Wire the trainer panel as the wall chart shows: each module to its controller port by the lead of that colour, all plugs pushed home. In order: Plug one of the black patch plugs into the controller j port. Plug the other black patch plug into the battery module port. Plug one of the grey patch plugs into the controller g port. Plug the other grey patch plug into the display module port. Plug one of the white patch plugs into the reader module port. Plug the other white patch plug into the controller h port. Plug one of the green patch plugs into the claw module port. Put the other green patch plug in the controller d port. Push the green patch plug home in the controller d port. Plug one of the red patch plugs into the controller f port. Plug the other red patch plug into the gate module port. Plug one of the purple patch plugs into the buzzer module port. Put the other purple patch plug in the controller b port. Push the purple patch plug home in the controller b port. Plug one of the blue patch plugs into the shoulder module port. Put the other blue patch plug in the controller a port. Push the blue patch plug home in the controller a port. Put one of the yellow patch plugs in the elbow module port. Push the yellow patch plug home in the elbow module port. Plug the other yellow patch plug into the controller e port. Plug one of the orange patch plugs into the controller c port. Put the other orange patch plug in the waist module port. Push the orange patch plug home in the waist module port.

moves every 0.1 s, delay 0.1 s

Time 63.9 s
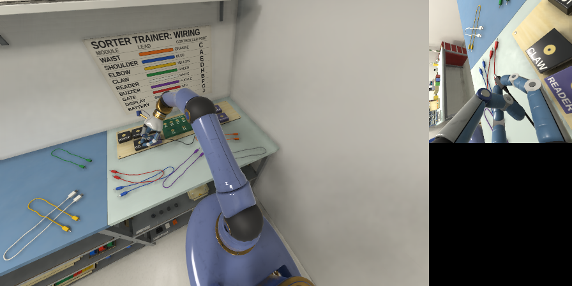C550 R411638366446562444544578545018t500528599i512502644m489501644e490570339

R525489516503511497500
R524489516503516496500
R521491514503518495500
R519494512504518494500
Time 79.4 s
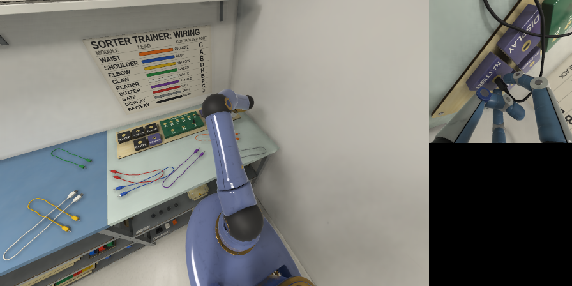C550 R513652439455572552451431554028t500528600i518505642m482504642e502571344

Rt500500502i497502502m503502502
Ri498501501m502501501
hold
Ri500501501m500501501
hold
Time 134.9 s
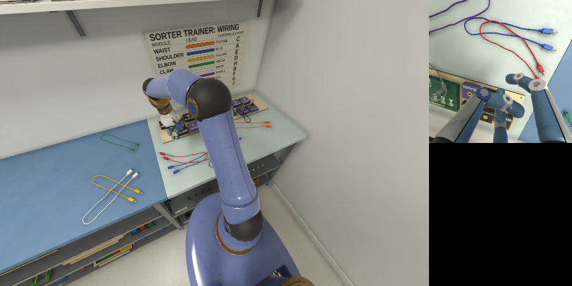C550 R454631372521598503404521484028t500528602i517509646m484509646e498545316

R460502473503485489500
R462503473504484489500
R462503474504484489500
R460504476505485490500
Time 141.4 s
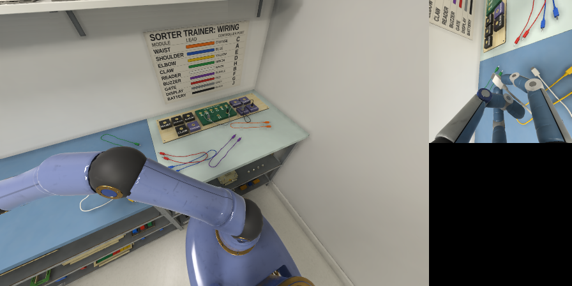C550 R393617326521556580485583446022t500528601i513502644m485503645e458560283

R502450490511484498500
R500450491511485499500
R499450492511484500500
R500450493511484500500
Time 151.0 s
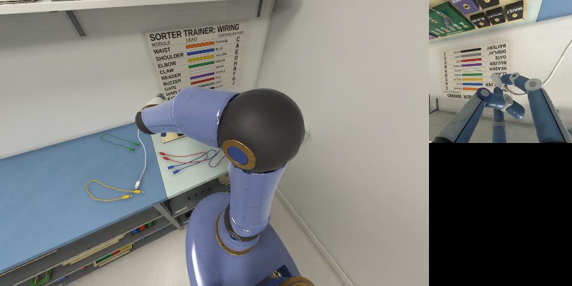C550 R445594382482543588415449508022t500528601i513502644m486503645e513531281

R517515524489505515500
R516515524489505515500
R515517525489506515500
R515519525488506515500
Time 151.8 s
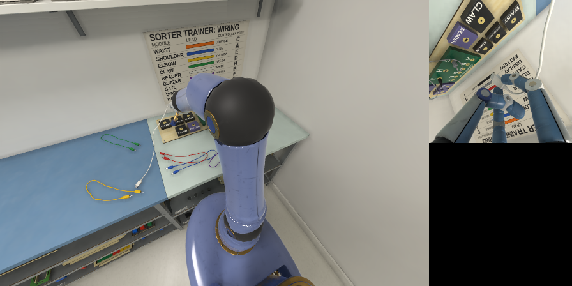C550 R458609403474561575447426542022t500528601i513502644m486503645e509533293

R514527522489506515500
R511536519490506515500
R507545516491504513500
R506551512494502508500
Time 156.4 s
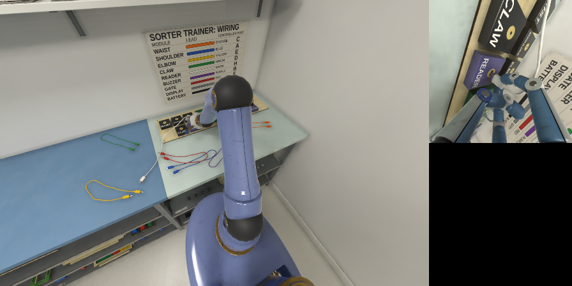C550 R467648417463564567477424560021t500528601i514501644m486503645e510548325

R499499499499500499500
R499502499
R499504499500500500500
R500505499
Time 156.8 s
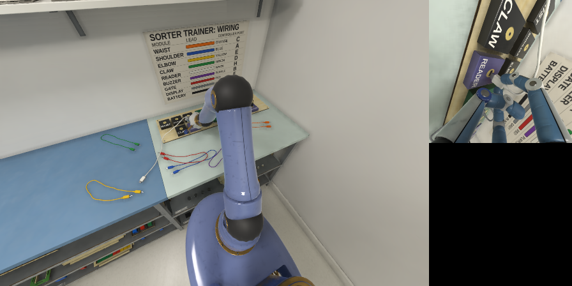C550 R467648417463565566477424561022t500528601i514501644m486503645e510547324

R501504500
R500503500
R500503500
hold
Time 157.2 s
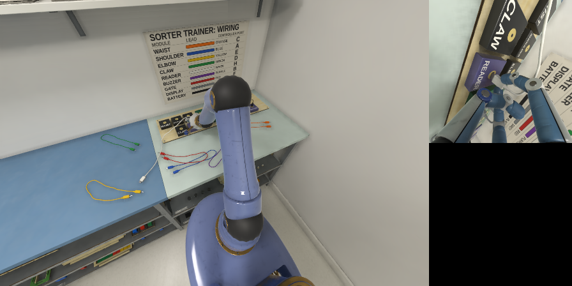C550 R467649417463564567477424561021t500528601i514501644m486503645e510548325

hold
hold
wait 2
R500498501
R500495501500500500500
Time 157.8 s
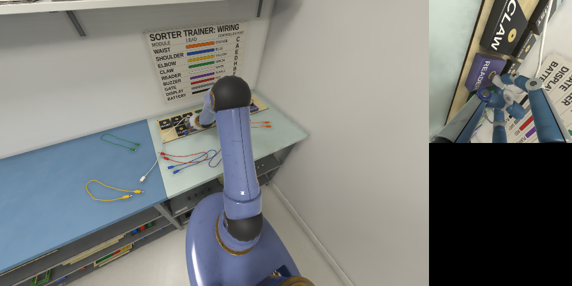C550 R467649417463564567477424561022t500528601i514502644m487504645e509548325

R499495500503501501500
R499497499507502502500
R499498499509502502500
R501499500508502502500
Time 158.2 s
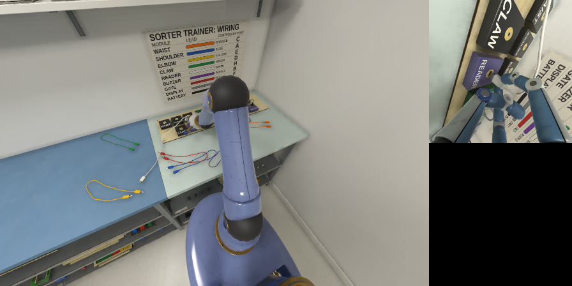C550 R466648417463561570479421558022t500528601i514501644m486503645e507548324

R501501500505502501500
R500504500
R500505500501500500500
R501504500
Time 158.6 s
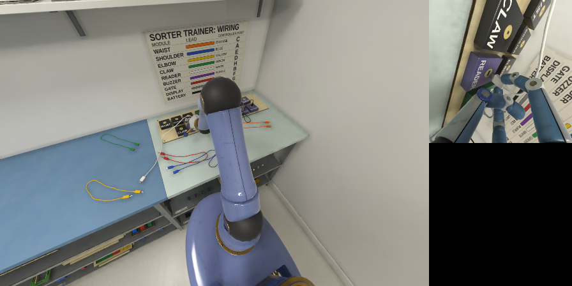C550 R467648417464555575481416552022t500528601i514501644m486503645e504548324

R501503500
R500503500
hold
hold
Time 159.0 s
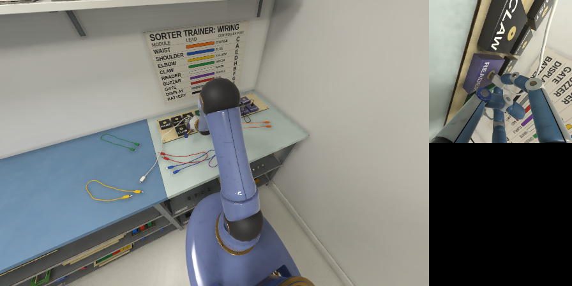C550 R467649417463554576481416551022t500528601i514502644m486503645e503549325

hold
hold
Rt500499498i489500499m511499498
Ri485498492m515496492
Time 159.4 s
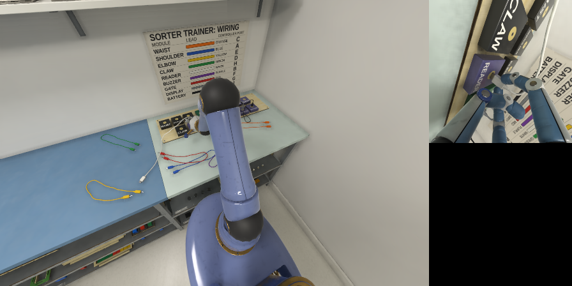C550 R467650417463554576481416551022t500528601i514502644m486503645e503549325

hold
Ri484496491
Rt500500501i485498492m515497492
Rt500501502
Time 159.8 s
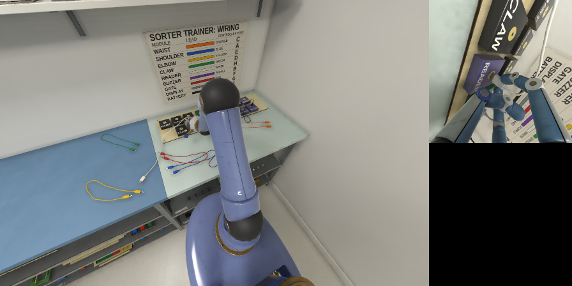C550 R467650417463554576481416551021t500527599i514501643m486502645e503549325

hold
hold
hold
hold
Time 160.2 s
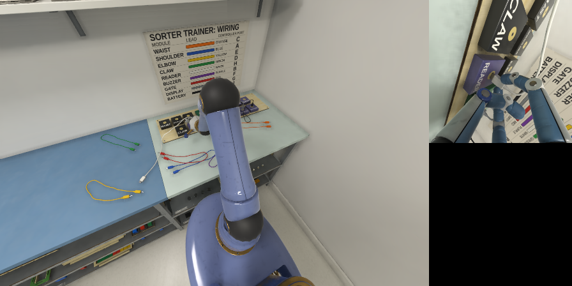C550 R467650417463554576481416551021t500528601i514501643m486503645e503549325

hold
R500500500496500498500
R500500500492500496500
R500500501490500496500
R500500501489499496500
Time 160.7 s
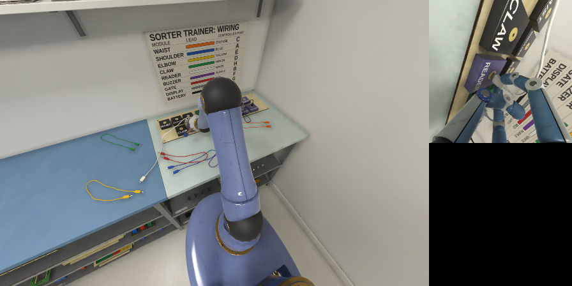C550 R467650417465561571478421557022t500528601i514501643m486503645e504549324

R500499501489499495500
R500499501490499495500
hold
R500500500498500499500
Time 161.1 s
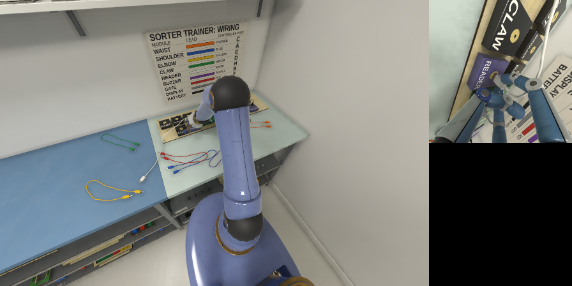C550 R467650417469572562473431567022t500528601i514501643m486503645e509548325

R500500500499500500500
R500500500
hold
hold
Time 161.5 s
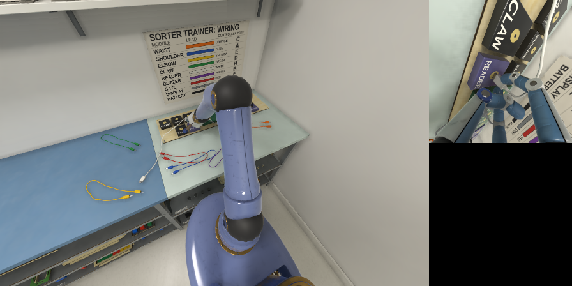C550 R467650417469573561473432568022t500528601i514501643m486503645e510548325

R500503499
R501506499
R501507499
R501509500
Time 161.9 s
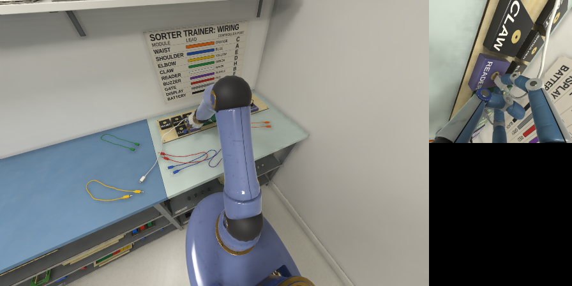C550 R467651417469573561473432568021t500528601i513502643m487504644e510548325

R500509500
R500509500
R500508500
R500506500
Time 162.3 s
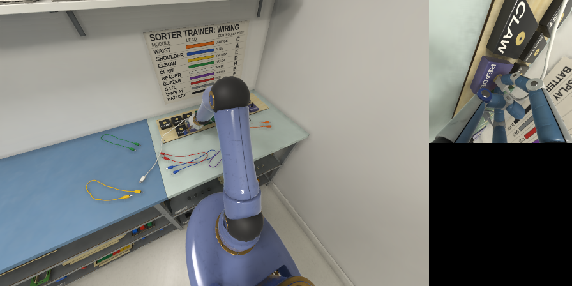C550 R467652417469573561473431568022t500528601i514503643m487504644e509549326

hold
hold
hold
R500499501
R499495501
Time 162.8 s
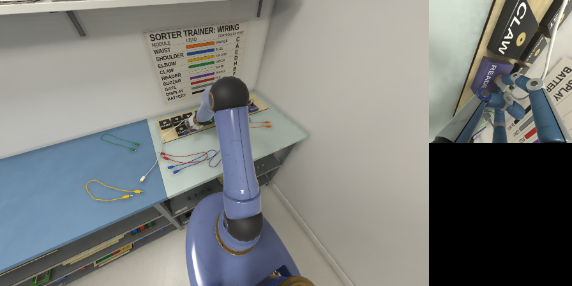C550 R467653417469573561473431568022t500528601i514503643m487505644e509549326

hold
R500497501
hold
hold
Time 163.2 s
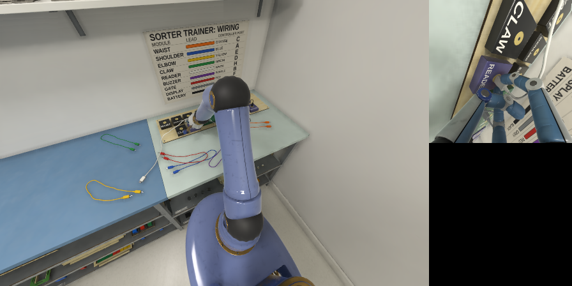C550 R467652417469573561473432568021t500528601i514501643m486502644e509549326

Rt500499498i503503499m497503499
Ri506504499m494504499
hold
Ri506504499m494504499
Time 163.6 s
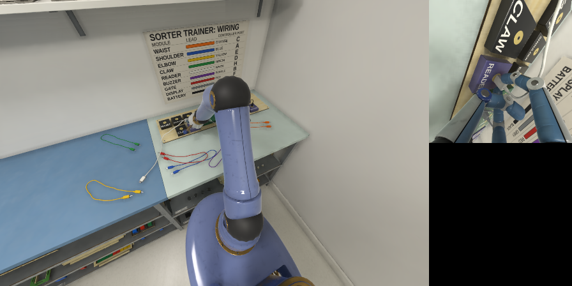C550 R467651417469573561473432568024t500528599i516502642m484504643e509549326

Rt500500501i504505502m498503502
Rt500501502i499504503m501503503
Ri495502502m504502502
Rt500501502i495501502m503501502
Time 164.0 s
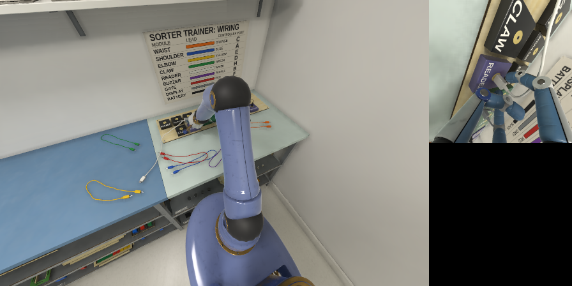C550 R467651417469573561473432568032t500528600i521507643m480508645e510549326

Rt500500502i497501502m502501501
hold
Rt500500501
Rm501500500
R501498498
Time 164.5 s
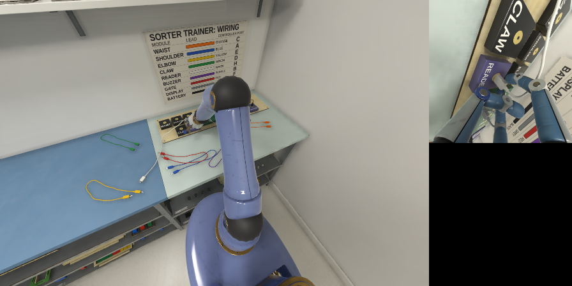C550 R467651417469573561473432568029t500528602i517509646m483510646e510549326

R503490491
R506480482
R505471472499501500500
R500469466497502499500
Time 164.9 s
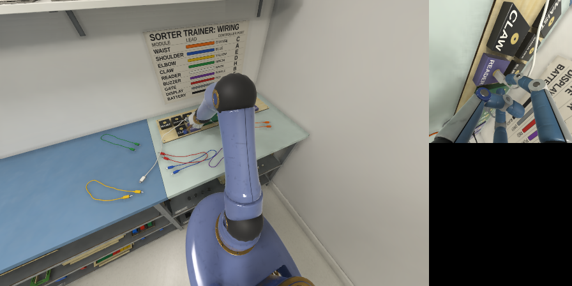C550 R469645411469573561473432568029t500528603i517509646m483510646e511545321

R492473466492504496500
R486479468487506494500
R483486473484507494500
R483489477483508494500
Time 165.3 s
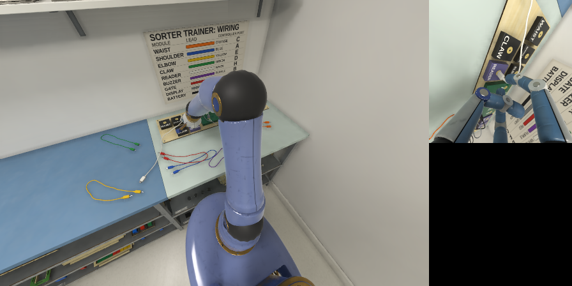C550 R465635398477582553475442578028t500528603i517509646m483510646e511538307

R483492479482508494500
R482493478482508495500
R481495478482508495500
R480495480482509496500
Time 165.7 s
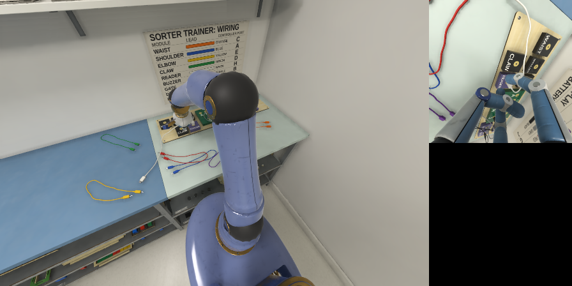C550 R459632388489594534481465592028t500528603i517509646m483510646e508538306

R479496480482509496500
R480496480482508497500
R481498480482507498500
R480499480482508498500
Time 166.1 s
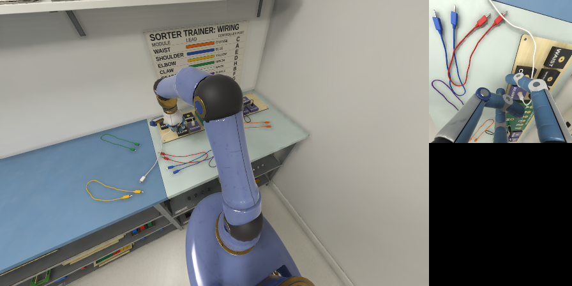C550 R451631379496599510491490599028t500528603i517509646m483510646e502542312

R480500481482508499500
R480501481482508499500e490517522
R480503480482507500500
R481504480482508501500
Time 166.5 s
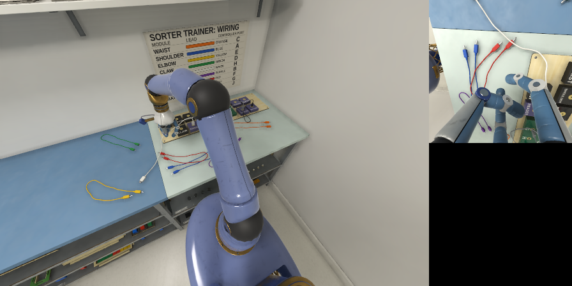C550 R442631370498599485503515599028t500528603i517509646m483510646e497548319

R482505480482508501500
R482505481482508502500
R481507481482508503500
R482508481483508503500
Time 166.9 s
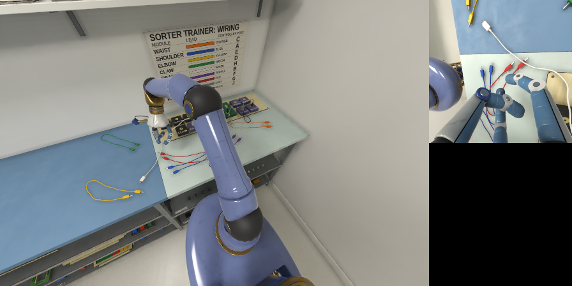C550 R435633361493592461513540591028t500528603i517509646m484510646e493555327

R483509482483508503500
R484510482483507504500
R483512483483507505500
R482514483483508506500
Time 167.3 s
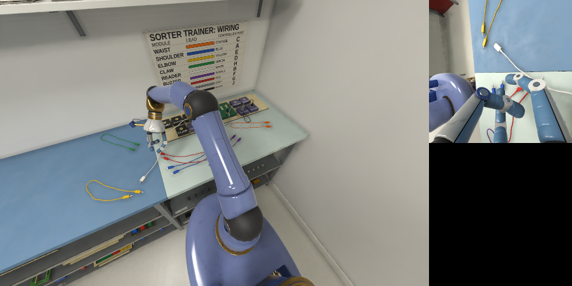C550 R427637352484579441520561576028t500528603i517509646m484510646e491562333

R481521481484508506500
R482527480485507505500
R487528484490505504500
R492524490
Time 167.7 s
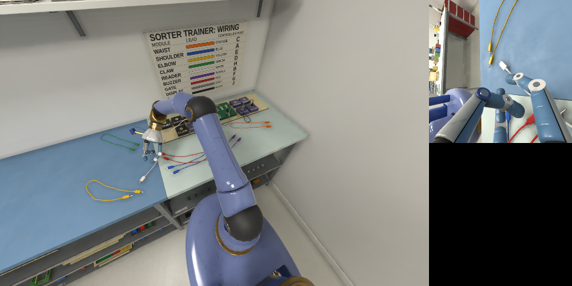C550 R419646344473563427522578558028t500528603i517509646m484510646e490570339

R497514495499501501500
hold
R501501500
hold
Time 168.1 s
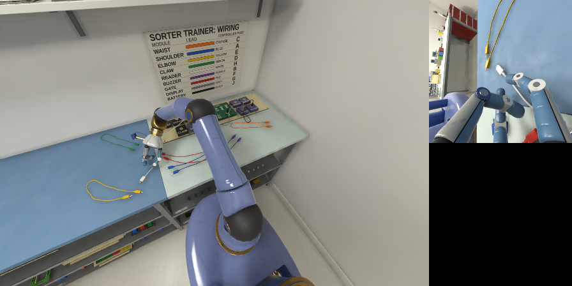C550 R418651342471561426522579557028t500528603i517509646m484510646e489573341

R500500500
hold
R499500498
R497503488501500500500
R494507478502500499500
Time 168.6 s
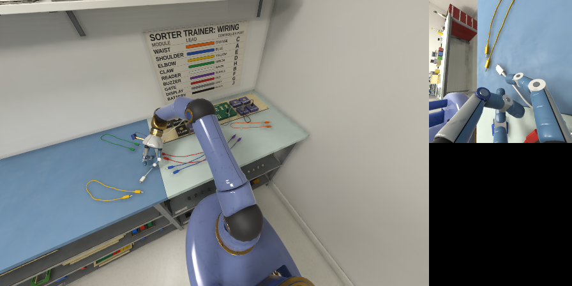C550 R417651341471561426522579557028t500528603i517509646m484510646e489573341

R491509473503500499500
R491510475
R495511483
R499511492501500500500
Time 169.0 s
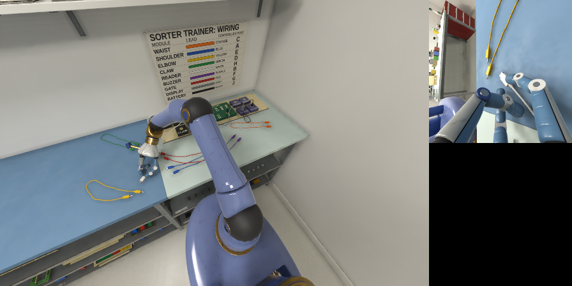C550 R414656331472563428523578559028t500528603i517509646m484510646e487570338

R501510497
R500508499
R500504500
hold
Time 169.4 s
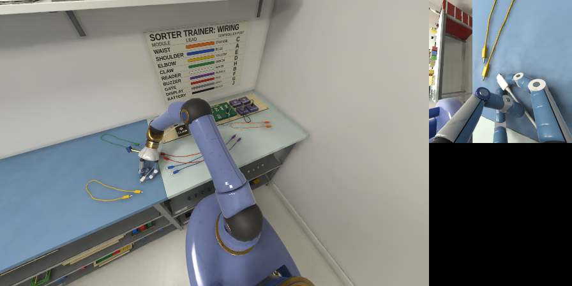C550 R414659330471564428523577559028t500528603i516509646m483508646e486571338

Ri501502501m500503501
R500501500i501503502m500504502
Ri501504502m500505502
Ri501505502m500507502
R499502499i501506502m499508502
Ri501507502m499509501
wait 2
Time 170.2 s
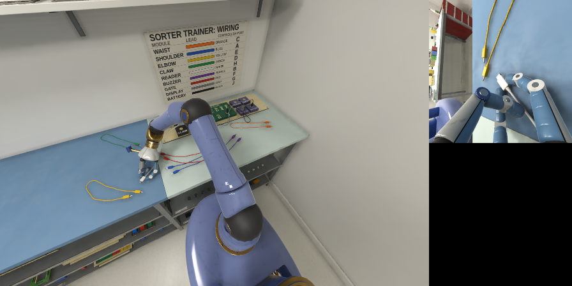C550 R414659330471564428523577560028t500528603i516509647m483509647e486571338

Ri501500500m500500499
Ri494495500m507496500
Ri487492493m512494495
Rm511495496
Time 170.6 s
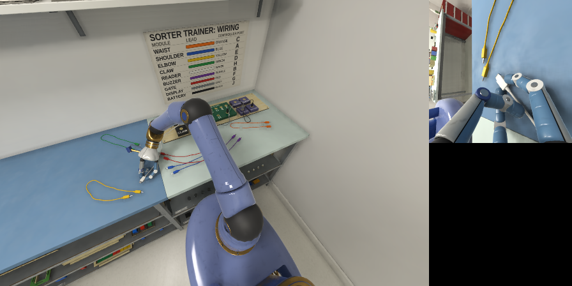C550 R414659330471564429523577560025t500528603i515507647m485507647e486571338

Ri489497494m509498496
Ri490500496m509500496
Rm510500496
hold
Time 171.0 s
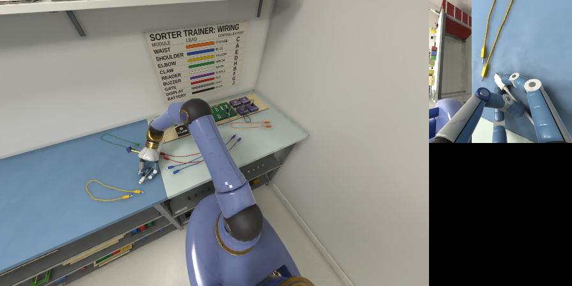C550 R414660329471564428523577560023t500528603i513503645m485505646e486571338

hold
hold
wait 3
Rt500500498i486495492m515495493
hold
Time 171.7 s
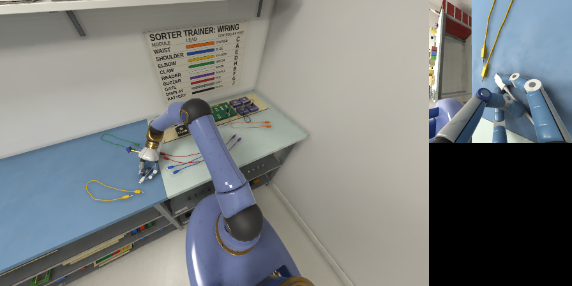C550 R414660329471564428523577560023t500528603i513504646m485505646e486571338

Rt500500499
Rt500500501i486498493m514497493
Ri486500494
hold
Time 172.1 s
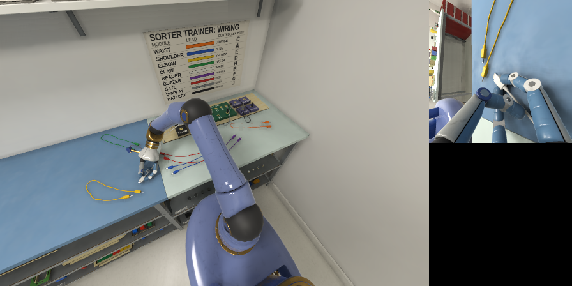C550 R414660329471564428523577560022t500528601i513501644m485503646e486571338

Rt500499498
hold
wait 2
R503487501
R506472504
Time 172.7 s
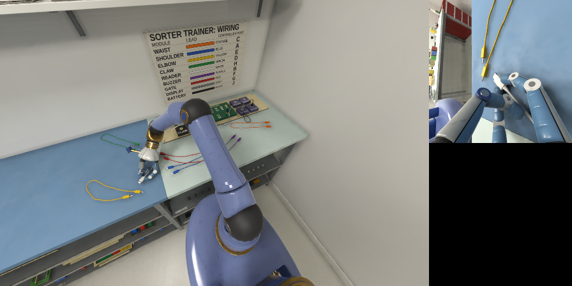C550 R414660329471564428523577560021t500528600i513501644m485503646e486571338

R513461508
R520458513500500499500
R527459517502499499500
R532462521503498498500
